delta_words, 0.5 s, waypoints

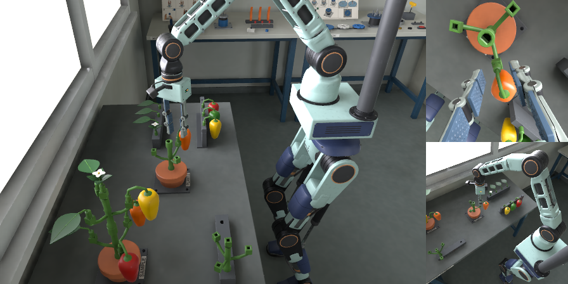R -118 629 968, 2 100 0, -89 2 46, 40. Base. Camera 821, 0 58 82, 100 0 0

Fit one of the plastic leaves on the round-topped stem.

R left 24 up 65 away 52 cw 13 B500500500
